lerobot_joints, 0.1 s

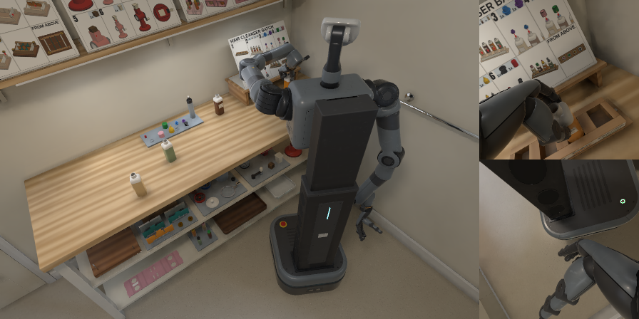R joints -22 20 -51 46 29 -41 -19, -118 -299 467, -80 -39 -46, 23 52 -82, 96, tips 17 -13 122, 29 106 123, 6 107 125, -18 107 121. L joints 83 31 -77 66 -127 70 -89, 693 -3 992, 9 -17 -98, -88 -48 0, 40, tips 17 -17 124, 26 -73 125, 6 -73 124, -14 -43 56. Torso joints 705. Base. Camera -859 382 1896, 71 -2 -70, -10 -99 -8
{"right_j1.pos": -22.1, "right_j2.pos": 20.3, "right_j3.pos": -50.7, "right_j4.pos": 45.9, "right_j5.pos": 29.1, "right_j6.pos": -40.9, "right_j7.pos": -19.1, "right_grip.pos": 100, "right_thumb_x.pos": 16.9, "right_thumb_y.pos": -12.7, "right_thumb_z.pos": 122.0, "right_index_x.pos": 29.1, "right_index_y.pos": 106.0, "right_index_z.pos": 123.5, "right_middle_x.pos": 5.6, "right_middle_y.pos": 106.9, "right_middle_z.pos": 124.6, "right_ring_x.pos": -18.0, "right_ring_y.pos": 106.8, "right_ring_z.pos": 121.1, "left_j1.pos": 83.1, "left_j2.pos": 31.0, "left_j3.pos": -77.0, "left_j4.pos": 65.6, "left_j5.pos": -126.6, "left_j6.pos": 69.9, "left_j7.pos": -88.7, "left_grip.pos": 41, "left_thumb_x.pos": 16.7, "left_thumb_y.pos": -16.9, "left_thumb_z.pos": 123.6, "left_index_x.pos": 25.9, "left_index_y.pos": -73.2, "left_index_z.pos": 124.8, "left_middle_x.pos": 5.6, "left_middle_y.pos": -72.8, "left_middle_z.pos": 123.8, "left_ring_x.pos": -13.6, "left_ring_y.pos": -43.1, "left_ring_z.pos": 56.3, "t1.pos": 705.3, "forward.pos": 0.0, "left.pos": 0.0, "turn_left.pos": 0.0}

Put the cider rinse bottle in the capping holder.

{"right_j1.pos": -22.1, "right_j2.pos": 20.3, "right_j3.pos": -50.7, "right_j4.pos": 45.9, "right_j5.pos": 29.1, "right_j6.pos": -40.9, "right_j7.pos": -19.1, "right_grip.pos": 100, "right_thumb_x.pos": 16.8, "right_thumb_y.pos": -12.6, "right_thumb_z.pos": 122.0, "right_index_x.pos": 29.1, "right_index_y.pos": 105.9, "right_index_z.pos": 123.5, "right_middle_x.pos": 5.6, "right_middle_y.pos": 106.9, "right_middle_z.pos": 124.6, "right_ring_x.pos": -18.0, "right_ring_y.pos": 106.8, "right_ring_z.pos": 121.1, "left_j1.pos": 82.6, "left_j2.pos": 30.8, "left_j3.pos": -77.3, "left_j4.pos": 65.5, "left_j5.pos": -127.0, "left_j6.pos": 69.5, "left_j7.pos": -88.4, "left_grip.pos": 26, "left_thumb_x.pos": 19.2, "left_thumb_y.pos": -44.0, "left_thumb_z.pos": 117.5, "left_index_x.pos": 25.9, "left_index_y.pos": -62.1, "left_index_z.pos": 122.7, "left_middle_x.pos": 5.6, "left_middle_y.pos": -57.9, "left_middle_z.pos": 118.2, "left_ring_x.pos": -13.5, "left_ring_y.pos": -43.2, "left_ring_z.pos": 56.3, "t1.pos": 705.3, "forward.pos": -0.3, "left.pos": 0.0, "turn_left.pos": 0.0}
